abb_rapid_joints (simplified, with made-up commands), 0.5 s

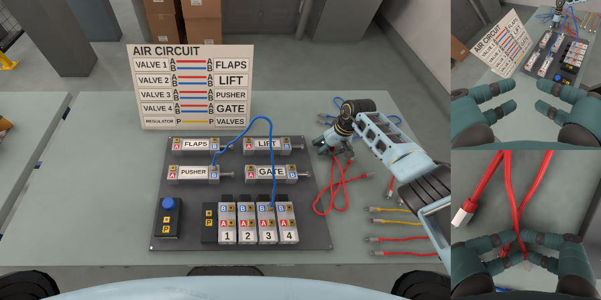R joints 44 35 -46 49 -126 76 89, 540 -374 815, 1 0 -100, -9 100 0, 2, tips 19 -19 107, 19 0 107, -19 9 108, -19 -10 108. L joints 59 120 -51 114 149 -66 19, 379 383 1241, 45 -60 -66, -86 -50 -13, 26, tips 19 21 109, 19 -21 109, -19 -21 109, -19 21 109. Torso joints 792. Base. Head 0 57. Camera 118 2 1479, 54 0 -84, 0 -100 0
T_ROB_R: MoveAbsJ [44.1,34.8,-46.2,49.2,-125.7,75.6,89.5], v10, fine, tool0;
T_ROB_R: g_MoveTo 2.5;
T_ROB_R: Set_thumb [18.6,-18.8,107.0];
T_ROB_R: Set_index [18.6,-0.1,107.2];
T_ROB_R: Set_middle [-18.6,9.0,107.7];
T_ROB_R: Set_ring [-18.6,-9.9,107.7];
T_ROB_L: MoveAbsJ [58.9,119.9,-50.9,113.8,149.2,-66.4,19.2], v10, fine, tool0;
T_ROB_L: g_MoveTo 26.0;
T_ROB_L: Set_thumb [18.6,21.0,109.2];
T_ROB_L: Set_index [18.6,-21.2,109.2];
T_ROB_L: Set_middle [-18.6,-21.2,109.0];
T_ROB_L: Set_ring [-18.6,21.2,109.1];
Set_torso [792.2];
Set_base [0.0,0.0,0.0];
Set_head [0.0,57.1];

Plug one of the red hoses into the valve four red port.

T_ROB_R: MoveAbsJ [43.1,36.4,-45.7,51.8,-124.8,76.1,90.1], v30, fine, tool0;
T_ROB_R: g_MoveTo 27.1;
T_ROB_R: Set_thumb [18.6,-21.0,109.0];
T_ROB_R: Set_index [18.6,21.5,108.9];
T_ROB_R: Set_middle [-18.6,21.9,108.8];
T_ROB_R: Set_ring [-18.6,-20.9,108.7];
T_ROB_L: MoveAbsJ [59.1,120.1,-51.0,113.9,149.3,-66.5,19.2], v10, fine, tool0;
T_ROB_L: g_MoveTo 26.1;
T_ROB_L: Set_thumb [18.6,21.0,109.1];
T_ROB_L: Set_index [18.6,-21.7,109.2];
T_ROB_L: Set_middle [-18.6,-21.5,108.9];
T_ROB_L: Set_ring [-18.6,21.6,108.9];
Set_base [-0.1,0.1,0.0];
Set_head [-0.1,57.0];
